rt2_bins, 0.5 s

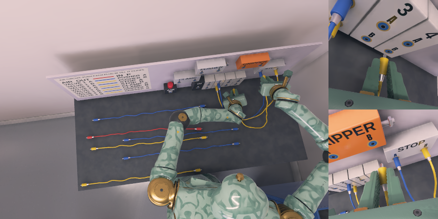R 667 -119 313, 68 18 -71, 25 -97 -1, 13. L 658 -43 91, 79 -3 -62, 34 -81 47, 13. Base. Camera 201 251 1305, 22 5 -97, 21 -98 0

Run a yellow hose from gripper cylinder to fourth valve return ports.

0 150 138 126 128 127 145 255 145 117 108 124 129 119 255 128 128 128
